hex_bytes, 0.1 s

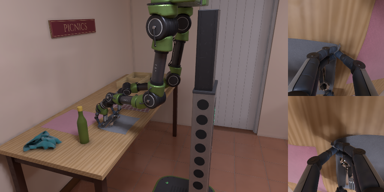R -254 693 1559, -21 98 7, 91 22 -34, 0, tips 0 -5 146, 12 7 147, -12 6 147. L -329 693 1366, -20 98 8, -91 -22 34, 0, tips 0 6 146, 12 -7 147, -12 -6 147. Base. Camera 726, -1 34 94, 100 3 0

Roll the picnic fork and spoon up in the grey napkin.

7FA8157E68667FE7FEFFF8008008008008008008008008008017F47E37A0803801FFF800800800800800800800800800800800800
